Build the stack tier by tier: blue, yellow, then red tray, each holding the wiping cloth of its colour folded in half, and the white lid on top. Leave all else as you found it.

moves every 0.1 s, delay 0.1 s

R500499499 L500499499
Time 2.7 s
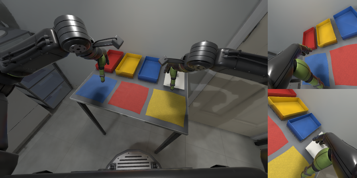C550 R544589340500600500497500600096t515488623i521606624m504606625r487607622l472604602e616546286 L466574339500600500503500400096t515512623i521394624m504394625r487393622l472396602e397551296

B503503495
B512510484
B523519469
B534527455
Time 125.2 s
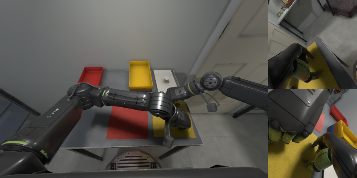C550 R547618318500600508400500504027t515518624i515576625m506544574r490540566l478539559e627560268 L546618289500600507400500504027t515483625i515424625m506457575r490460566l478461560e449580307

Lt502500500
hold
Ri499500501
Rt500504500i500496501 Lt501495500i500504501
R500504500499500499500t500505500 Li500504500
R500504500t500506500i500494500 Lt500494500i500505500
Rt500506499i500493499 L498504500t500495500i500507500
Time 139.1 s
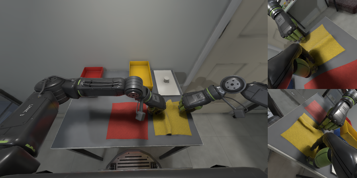C550 R565618309500600504400500497008t515530624i515564626m507543574r490540566l479539559e632556253 L526618308500600504400500497000t515465624i516442626m506456574r490460566l479461560e426572307

R500500499
hold
Ri500497499 Li500501499
hold
hold
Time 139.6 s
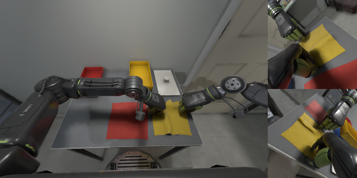C550 R565618309500600504400500497008t515530624i515563626m507543574r490540566l479539559e632556253 L525618308500600504400500497000t515465624i516443625m506456574r490460566l479461560e426572307

L499500499
Li500499500
Ri500501500
Ri499502500 Li500499501
R500500499 L498500499i499499501
R502500500 L496500499i499498501
R503500500 L495501499
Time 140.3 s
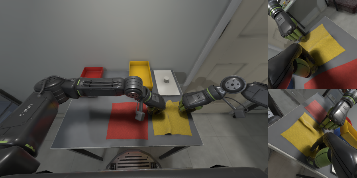C550 R565618309500600504400500497007t515531624i515562625m507543574r490540566l479539559e632556252 L525618308499600504400500497000t515464624i516443625m506456574r490460566l479461560e425572307

R504501500i500500501 L495501500
R504501500 L495501500
R504501500 L495501500
R505501500 L495501500i500503499
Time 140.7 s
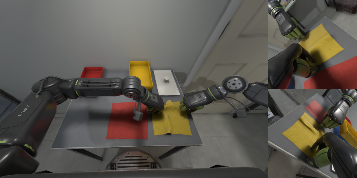C550 R566618309499600504400500497009t515530624i515566626m507543574r490540566l479539559e632555252 L524617308500600504400500497002t515464624i515439626m506456574r490460566l479461560e424572307

R505501500i500496499 L494501500
Ri501494498 Li501504498
Ri501493498 Li501505498
Ri501493498 L499501499i501504499
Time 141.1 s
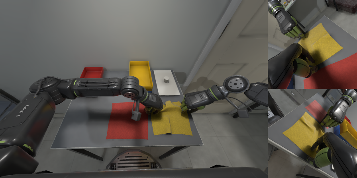C550 R568618309499600503400499497009t515530624i515567626m507543574r490540566l479539559e632555251 L522618308500600504400500497001t515465624i516441625m506456574r490460566l479461560e423572307

Ri501493498
Rt500504500i501490499 L499500499t500499500i500502500
R502497500t500505500i500498500 L499497499t500500501i500501500
R502494500t500503500 L499494499500501500500t500501500
R500489501t501507498i501493498r500500499 L500489501t500501500
R498485502t501512496i502486496m500500497r500500497l500501498 L501486502500500499500
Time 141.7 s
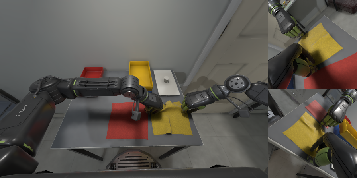C550 R568617309500600503400500497004t515534624i515563626m507543574r490540566l479539559e632555251 L522617308499600504400500497000t515465625i516442625m506456574r490460566l479461560e422572307

R496485506t500501500i500498500m499500501r500500501l500500501 L502485506i500499500
R495487509t500503499i500497499m499500500r500501500l500500499 L504486510
R494488513t500496501i500503501m500500502r500500502l500500501 L507488515
R492490516t501504499i501494499m500500499r500500499l500500499 L509491517
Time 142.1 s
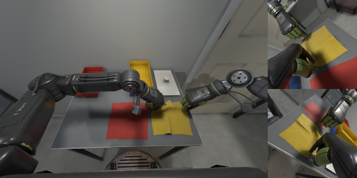C550 R567611312500600504400500497000t515539623i516556624m506543574r490540565l479539559e632555253 L523611311500600504400500497001t515465624i516442625m506456574r490460566l479461560e424569308

R492493517t500497501i500502501m500500501r500500501l500500501 L510493517
R493496516t500504499i500496499m500500499r500500499l500500499 L509496516
R495497515t499495501i499505501m500500501r500500501l500500501 L508498515
R495498513t499496501i499504501 L507498514
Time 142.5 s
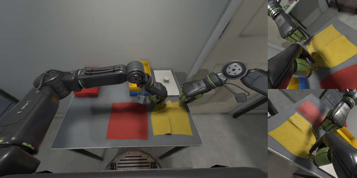C550 R564608319500600503400500497000t516540623i517555624m506543574r490540565l479539559e629557260 L527608318500600503400500497001t515465624i516442625m506456574r490460566l479461560e429567309

R496499510 L506498510
R497499507t500498501 L503499507
R498499503 L501499503
R498499500
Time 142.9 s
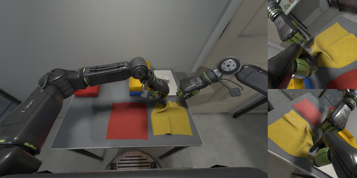C550 R563608324500600503400500497000t515536624i516558625m506543574r490540566l478539560e628558265 L530608323500600503400500497001t515465624i516442625m506456574r490460566l479461560e432567310

hold
hold
L500500498502501500500
R498501499501501500500 L501501497504502500500
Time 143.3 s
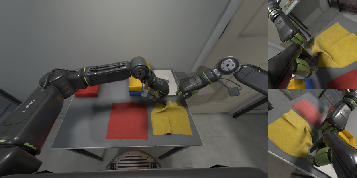C550 R563608324500600503400500497000t515535624i516558625m506543574r490540566l478539560e628559265 L530608323500600504400500497001t515465624i516442625m506456574r490460566l479461560e432567310

R498504499 L503504496506504501500
R498508499 L503507494507505501500
R497512499 L503511494508505501500
R495514498 L502514494508504500500
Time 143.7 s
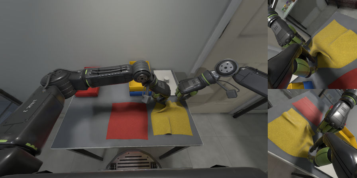C550 R562611324500600504400500498000t515535624i516558625m506543574r490540566l478539560e628559265 L532611322500599513400499503001t515465624i516442625m506456574r490460566l479461560e433567310

R496513498 L501514495506503500500
R497510499 L499511496504502500500
R498505499 L499506498
L499502499
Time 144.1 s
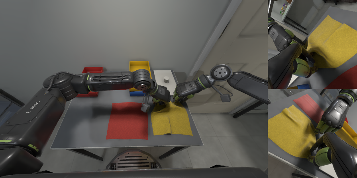C550 R561617324500600504400500498000t515535624i516558625m506543574r490540566l478539560e627561265 L532617321500598521400498507001t515465624i516442625m506456574r490460566l479461560e433570309

hold
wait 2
R499500499
L499500500
R500501499 L499501500
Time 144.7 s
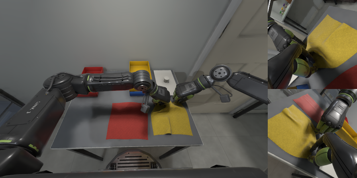C550 R561617324500600504400500498000t515535624i516558625m506543574r490540566l478539560e627561265 L532617321500598521400498507001t515465624i516442625m506456574r490460566l479461560e433570309

R500501500 L499501499
R499501500 L499501499
R499501499 L499502500
hold
hold
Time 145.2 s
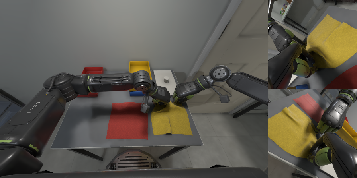C550 R561618324500600505400500498000t515536624i516558625m506543574r490540566l478539560e627561266 L533618321500598521400499507001t515465624i516442625m506456574r490460566l479461560e433571309

R500501500 L497501501
R501501501i500501501 L495501503
R502501502t499499500 L493501505i499500501
R503501502 L492501506
R503501503 L492500506
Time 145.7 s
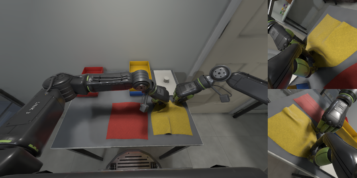C550 R561618325500600504400500498000t515536624i516559626m506543574r490540566l478539560e627561266 L532617322501598520400499508002t515465624i516440626m506456574r490460566l479461560e432571309

R503501503 L493501505
R503501503 L493501504i500503499
R503501502i499499499 L492501503
R503501502i499498499 L492501503
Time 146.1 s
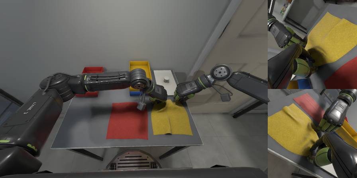C550 R563617326499600504400500498001t515535624i516560626m506543574r490540566l478539560e627561266 L529617324500598521400499508002t515465624i515440627m506456574r490460566l479461560e430570309

R503500502 L493500503i500503499
R503500501i500498499 L492500502
R503500501i500498499 L492500502
R503501501i500498499 L492500501i500502499
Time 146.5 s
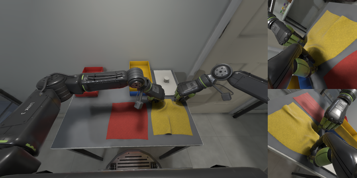C550 R564618326500600504400500498001t515535624i516559626m506543574r490540566l478539560e627561266 L526617325500598521400499507001t515465624i516442626m506456574r490460566l479461560e428570308

R503500501 L493501501
L495500500i500501499
hold
hold
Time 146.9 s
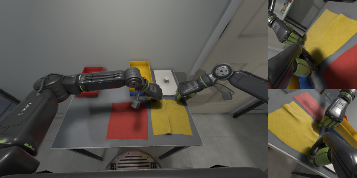C550 R565618327500600504400500498000t515536624i516558625m506543574r490540566l478539560e627561266 L524617326500598521400499507001t515465624i516442625m506456574r490460566l479461560e426570308

Rt500499501
Ri499500501
R500500499 L498500500
L497501500i500500501
R500501499i500501500 L496501500
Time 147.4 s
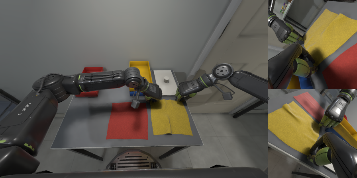C550 R565618327500600504400500498000t515536625i516557626m506543574r490540566l478539560e627561266 L524618326500598521400498507001t515465624i516442625m506456574r490460566l479461560e426570308

R500501499 L496501500
hold
Rt500499500 Li500501499
hold
hold
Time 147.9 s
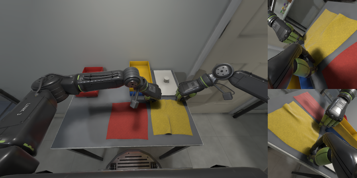C550 R565618327500600504400500498000t515536625i516558626m506543574r490540566l478539560e627561266 L523617326500598521400499508002t515465624i516441626m506456574r490460566l479461560e425570308

R500496499t500499500 L498496500500500501500i500502499
R501491498499499500500 L499492498
R500486495 L501487494500499501500i500501500
R499486489 L501486489499498501500
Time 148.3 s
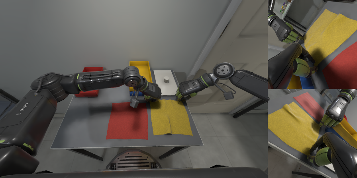C550 R566616327500600504400500497001t515535625i516558626m506543574r490540566l478539560e627561265 L523616326499598520400498508001t515465624i516442625m506456574r490460566l479461560e425569308

R498488479 L501487480498498500500
R496490472 L501490473497498499500
R496494469 L501494471496498499500
R496497470 L502498472496498500500
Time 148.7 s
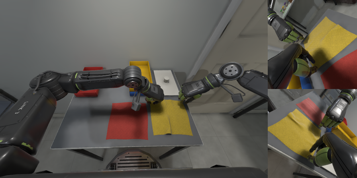C550 R565611319500600504400500497001t515535625i516558626m506543574r490540566l478539560e630558259 L523611318499598518400498505001t515465624i516442625m506456574r490460566l479461560e425568308

R496499471500500500500 L503499472497498500500
R496500471501500500500 L503500471497498500500
R497500471 L503501472497498499500
R496500471501500500500 L503502473497498499500
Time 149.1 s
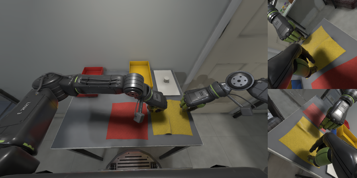C550 R564611307500600505400500497001t515535625i516558626m506543574r490540566l478539560e632554250 L525611306498599513400498502001t515465624i516442625m506456574r490460566l479461560e426569308

R496500474501500500500 L502501474497498500500
R496502476501500500500 L501501475497498500500
R497507478 L501506478e506505500
R497511481 L501510482499499500500
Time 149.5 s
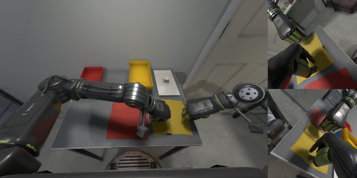C550 R563612296500600506400500497001t515535625i516558626m506543574r490540566l478539560e633550241 L526612295499600508400499499001t515465624i516442625m506456574r490460566l479461560e429572308

R498511486 L500511487
R498509491 L499509491500499500500
L499505496
R499501499
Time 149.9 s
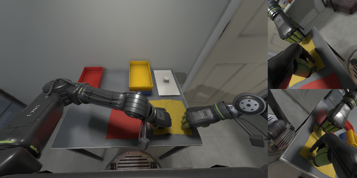C550 R562616289500600506400500497001t515535625i516558626m506543574r490540566l478539560e633548237 L526617289499600507400499497001t515465624i516442625m506456574r490460566l479461560e430575308

hold
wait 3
R499499501
L499500500
hold
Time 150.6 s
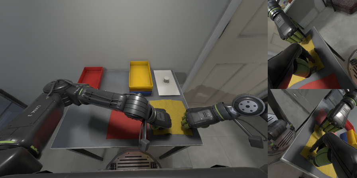C550 R562617289500600506400500497001t515535625i516558626m506543574r490540566l478539560e633548237 L527617289499600507400499497001t515465624i516442625m506456574r490460566l479461560e430576307

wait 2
R499500500
L499500500
R499501500 L499501500
L499502500
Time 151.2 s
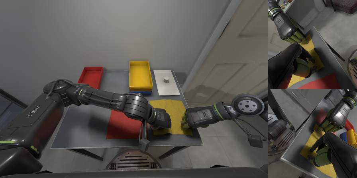C550 R562617290500600506400500497001t515535625i516558626m506543574r490540566l478539560e633548237 L527617289499600507400499497001t515465624i516442625m506456574r490460566l479461560e430576307

R499501500
Rt500501500 L499502500i500499500
hold
Lt500499500
L498501500
R501500500t500501499i500501500 L497501500
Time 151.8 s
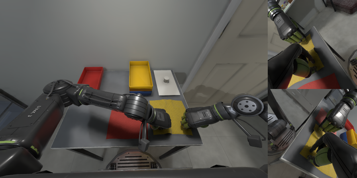C550 R562617290500600506400500497001t515535625i516558626m506543574r490540566l478539560e633548238 L527618289499600508400499497001t515465624i516442625m506456574r490460566l479461560e430576307

R502500500 L496501500
R502501500 L495501500i499499501
R502500500 L495501500i500500501
R503501500 L495502500
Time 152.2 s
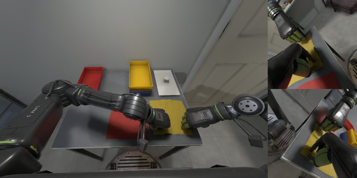C550 R563617290500600506400500497001t515536624i516560626m506543574r490540566l478539560e633548237 L526617289499600507400499497002t515464624i515439626m506456574r490460566l479461560e429576307

Rt500499500i500498499 Li500503499
Rt501504499i501493498m500500499r500500499l500500499
R501501500t501508498i502488497m500500497r500500497l501500497 L497502501i501505499
Rt501512496i502485495 Li501506499
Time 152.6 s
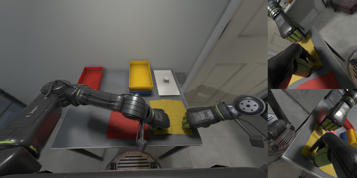C550 R563618290499600506400500497000t515537623i516559625m506543574r490540566l478539559e633547237 L525617289500600507400500497002t515464624i515438626m506456574r490460566l479461560e429576307

Rt501510497m500500497r500500497 Li501506498
Rm500500497r500500497l501500497 Li501507498
Rt501506498i501495498m500500497
R498495500t500503499i500498499m500500497r500500497 L498497500
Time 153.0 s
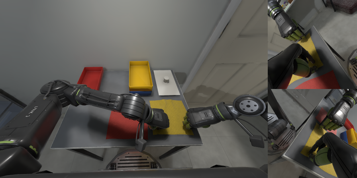C550 R564618290500600506400500497000t516541623i517551623m506543570r490540562l479539556e633547236 L525617289499600507400499497000t515464624i516442625m506456574r490460566l479461560e428576307

R499491499t500501500i500500501m500500497r500500497l500500498 L498493499
R500492499t500494502i499507502m500500506r500500505l500500504 L499493499i500500499
Li499497501
R499501500t500495501l500500504 L499501500
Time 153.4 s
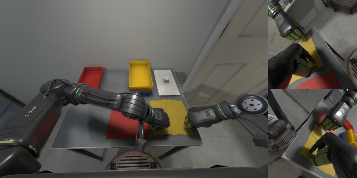C550 R564615289500600506400500497000t515539624i516555625m506543571r490540562l479539556e633547235 L524616289499600507400499497000t515464624i516445624m506456574r490460566l479461560e428575307

Rl500500503
Li500499500
Rl500500501
hold
R499497501t500489500i499511500 L500498500t500511500i499489500
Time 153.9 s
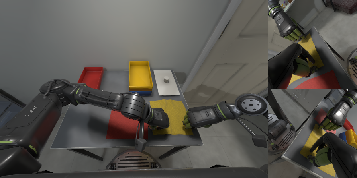C550 R564616289500600506400500497001t515535624i516559625m506544574r490540566l479539560e633547236 L524616289499600507400499497000t515464624i516442626m506456574r490460566l479461560e428575307

R499494504 L501495500
R498491509i499509500 L502492500500500499500
R497489514501500500500 L504490499t500504500
R495490518 L505491499499501499500
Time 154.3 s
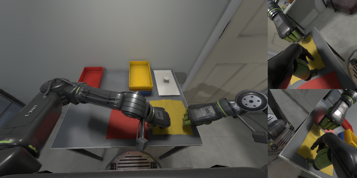C550 R563613292500600507400500497016t515525624i515569625m506544575r490540566l479539560e633547237 L525614289499600507400500497016t515475624i515432626m506456574r490460566l479461560e429574308

R494494521 L506493500
R493497523500501500500 L507495502
R493497525 L508497502
R492497526500501500500 L508498502501501500500
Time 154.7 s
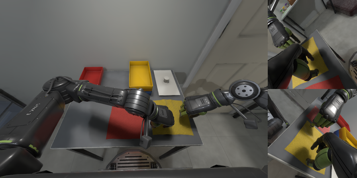C550 R561611302500600507400500498017t515524624i515569625m506544575r490540566l479539560e633552245 L529611289500600506400500498017t515475625i515431626m506456574r490460566l479461560e432573308

R490498525 L509499502
R487499523501501500500 L512499502500501500500
R484499521501502500500 L515499502500502500500
R481500519500502500500 L518499502500502499500
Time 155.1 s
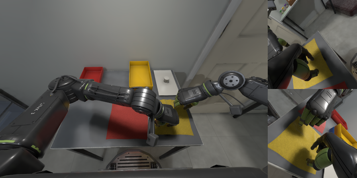C550 R557611312500600507400500499017t515524624i515569625m506544575r490540566l479539560e631558256 L534611290500600507400500499017t515475625i515431626m506456574r490460566l479461560e436572309

R479501517500502500500 L519500501500502499500
R479503514 L518503501
R482506509501501500500 L515507502500501500500
R486509505 L511510502
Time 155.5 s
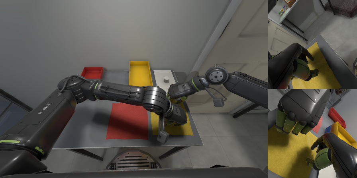C550 R549612319500600507400500502017t515524624i515569625m506544575r490540566l479539560e626563266 L541612291500600507400500502017t515475625i515431626m506456574r490460566l479461560e444573309

R491509502 L507510500
R494506501 L503507500
R497502500
R499500499
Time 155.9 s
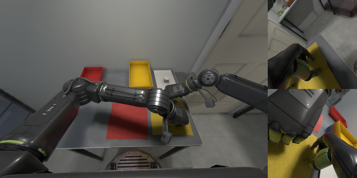C550 R545616321500600507400499502017t515524624i515569625m506544575r490540566l479539560e624565270 L545616292500600507400500502017t515475625i515431626m506456574r490460566l479461560e447575309

L499499499
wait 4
L499499498
hold
hold
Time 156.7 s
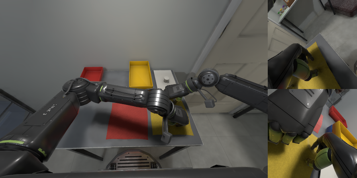C550 R545616321500600507400499502017t515524624i515569625m506544575r490540566l479539560e624565270 L545617292500600507400500502017t515475625i515431626m506456574r490460566l479461560e447575309

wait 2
R499500499 L500500500
R499501499 L499501500
R499502499 L499502499
R499502499 L499502499
R499502499 L499502499
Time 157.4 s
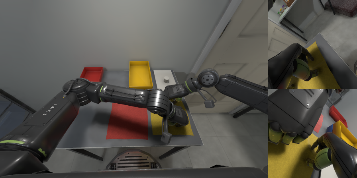C550 R545617321500600507400499502017t515524624i515569625m506544575r490540566l479539560e624566270 L545617292500600507400500502017t515475625i515431626m506456574r490460566l479461560e447576308

R500502499 L499503500i500499500
R500502500
L499502500
hold
